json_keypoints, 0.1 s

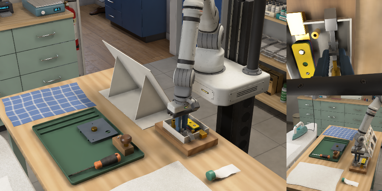R 410 254 62, 2 -1 -100, 100 -1 2, 17. Base. Camera 1240 1314 933, -46 -75 -47, -84 54 -2
{"arm": {"points": [407.3, 254.8, 182.1, 391.3, 253.8, 61.7, 428.7, 253.4, 62.6]}, "base": [0.0, 0.0, 0.000]}

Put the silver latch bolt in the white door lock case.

{"arm": {"points": [407.3, 255.0, 180.3, 395.5, 253.9, 60.0, 424.5, 253.3, 60.7]}}
